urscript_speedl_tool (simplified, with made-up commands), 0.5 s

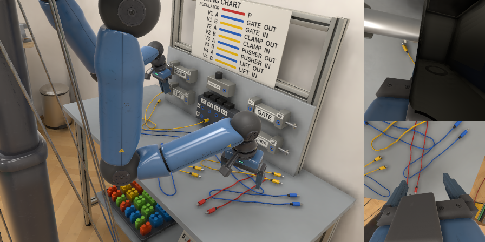R 225 572 733, 17 94 30, 87 0 -50, 94. L -34 599 1417, 25 95 21, 64 0 -77, 11. Base. Camera 702, 4 48 88, 100 -8 0

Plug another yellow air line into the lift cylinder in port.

right: speedl(in_tool([0.000, 0.000, 0.000, 0.00, 0.00, 0.00]), a=5)
right: rq_move(0)
left: speedl(in_tool([0.007, 0.001, 0.001, 0.00, 0.00, 0.00]), a=5)
left: rq_move(255)
set_base([0.000, 0.000, 0.000])
